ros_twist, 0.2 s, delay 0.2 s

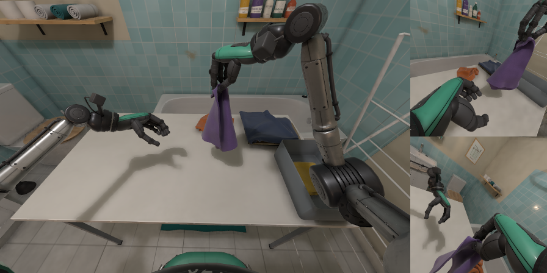R 498 -35 388, 20 24 -95, 58 75 31, 0, tips 16 37 124, 21 50 126, 7 51 126, -13 47 121, -28 49 109. L 456 151 229, -27 -70 -66, -93 36 0, 43, tips 15 -18 125, 21 -76 126, 4 -76 125, -12 -77 122, -28 -79 109. Base. Head 0 41. Camera 110 0 573, 71 0 -70, 0 -100 0

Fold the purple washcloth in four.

right_twist: {linear: {x: 0.000, y: 0.000, z: 0.000}, angular: {x: 0.00, y: 0.00, z: 0.00}}
right_gripper: {position: 0.000}
right_thumb: {thumb_x: 0.000, thumb_y: 0.000, thumb_z: 0.000}
right_index: {index_x: 0.000, index_y: 0.000, index_z: 0.000}
right_middle: {middle_x: 0.000, middle_y: 0.000, middle_z: 0.000}
right_ring: {ring_x: 0.000, ring_y: 0.000, ring_z: 0.000}
right_little: {little_x: 0.000, little_y: 0.000, little_z: 0.000}
left_twist: {linear: {x: 0.000, y: 0.000, z: 0.000}, angular: {x: 0.00, y: 0.00, z: 0.00}}
left_gripper: {position: 0.043}
left_thumb: {thumb_x: 0.000, thumb_y: 0.000, thumb_z: 0.000}
left_index: {index_x: 0.000, index_y: 0.000, index_z: 0.000}
left_middle: {middle_x: 0.000, middle_y: 0.000, middle_z: 0.000}
left_ring: {ring_x: 0.000, ring_y: 0.000, ring_z: 0.000}
left_little: {little_x: 0.000, little_y: 0.000, little_z: 0.000}
cmd_vel: {linear: {x: 0.000, y: 0.000}, angular: {z: 0.00}}
head: {pan: 0.00, tilt: 0.00}
